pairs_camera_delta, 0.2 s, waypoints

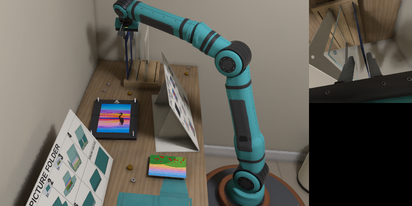R -136 -345 1612, 0 42 91, -100 -6 2, 30. Base. Camera 1001, 4 -79 -61

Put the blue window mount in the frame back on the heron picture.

position x=+0 y=+4 z=+8 rotation rx=-0.1 ry=-0.2 rz=-0.1 | base forward=+0 left=+0 turn_left=+0.0
